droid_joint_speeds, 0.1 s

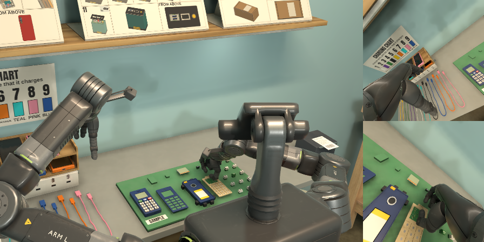R joints 70 53 -65 107 49 -74 51, 546 -243 25, 0 0 -100, 100 1 0, 10, tips 18 29 107, 18 65 108, 6 43 74, -10 40 66, -22 39 59. L joints 114 49 -67 106 80 -101 53, 480 216 303, 0 0 -100, -100 0 0, 96, tips 15 12 123, 21 -106 124, 4 -106 125, -13 -107 122, -28 -104 102. Torso joints 235. Base. Camera -423 478 864, 76 -46 -46, -49 -87 6

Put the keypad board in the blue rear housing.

[-0.02, -0.01, -0.01, -0.01, -0.02, 0.02, 0.01, 0.92, 0.000, 0.025, -0.010, 0.006, -0.018, -0.017, 0.000, 0.000, 0.000, 0.000, 0.000, 0.000, 0.000, 0.000, 0.000, 0.00, 0.00, 0.00, 0.00, 0.00, 0.00, 0.00, 0.00, 0.000, 0.000, 0.000, 0.000, 0.000, 0.000, 0.000, 0.000, 0.000, 0.000, 0.000, 0.000, 0.000, 0.000, 0.000, 0.000, 0.000, 0.000, 0.00]
